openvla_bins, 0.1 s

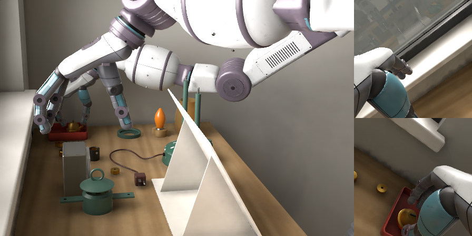R -357 7 1704, -3 95 31, -98 3 -20, 45, tips 22 25 153, 34 90 154, 9 91 154. L -165 5 907, -3 95 30, 99 0 11, 119, tips 21 14 152, 30 -130 154, 6 -130 154. Base. Camera 598, 3 -95 -30

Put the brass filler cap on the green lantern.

132 118 120 128 124 129 132 128 127 128 128 129 128 128 129 128 128 128 128 128 128 128 255 128 128 128 128 128 128 128 128 128 128 128 128
